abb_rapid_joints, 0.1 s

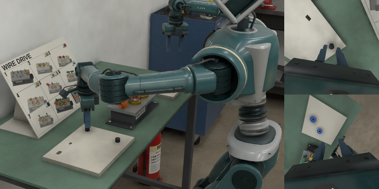R joints 106 73 -94 115 -80 99 -87, 387 -332 186, 0 0 -100, -77 -64 0, 45. L joints 87 40 -98 85 -92 80 -98, 521 215 36, 0 0 -100, 60 -80 0, 30. Torso joints 405. Base. Camera -234 1415 791, 37 -83 -41, -91 -42 3
T_ROB_R: MoveAbsJ [106.3,72.8,-93.5,115.1,-80.2,98.7,-86.9], vmax, fine, tool0;
T_ROB_R: g_MoveTo 44.5;
T_ROB_L: MoveAbsJ [86.8,39.7,-98.1,85.1,-91.6,79.6,-97.5], vmax, fine, tool0;
T_ROB_L: g_MoveTo 30.4;
Set_torso [404.7];
Set_base [0.0,0.0,0.0];

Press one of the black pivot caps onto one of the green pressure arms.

T_ROB_L: MoveAbsJ [85.3,39.4,-98.6,84.6,-92.6,78.1,-97.5], vmax, fine, tool0;
